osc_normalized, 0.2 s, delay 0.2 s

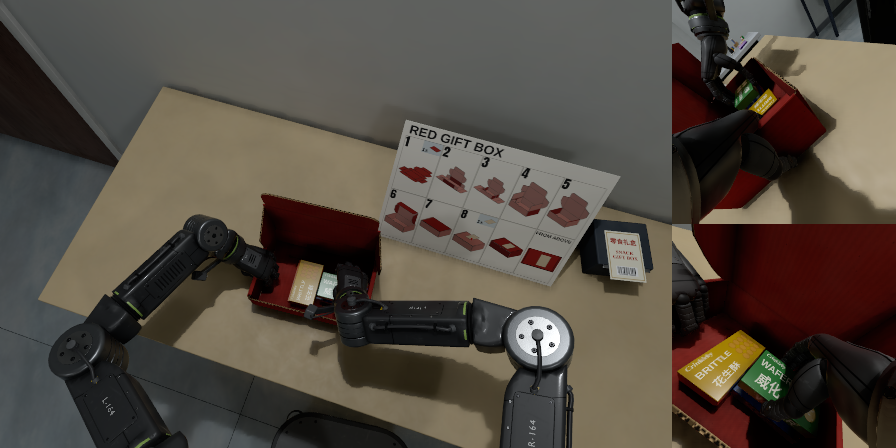R 479 94 56, 1 21 -98, 100 3 2, 50, tips 13 5 105, 18 68 105, 4 68 105, -11 67 102, -23 66 92. L 473 271 14, -1 0 -100, 10 99 0, 4, tips 14 -32 104, 20 -49 104, 3 -48 103, -10 -48 103, -23 -48 92. Base. Camera 220 43 1027, 38 8 -92, 21 -98 0

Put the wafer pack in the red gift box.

[-0.008, 0.006, -0.027, 0.000, 0.000, 0.000, 0.12, 0.000, 0.000, 0.000, 0.000, 0.000, 0.000, 0.000, 0.000, 0.000, 0.000, 0.000, 0.000, 0.000, 0.000, 0.000, 0.000, 0.000, 0.000, 0.000, 0.000, 0.000, 1.00, 0.000, 0.000, 0.000, -0.003, 0.011, -0.007, 0.000, 0.000, 0.000, 0.000, 0.000, 0.000, -0.007, -0.001, 0.000, 0.000, 0.000, 0.000]
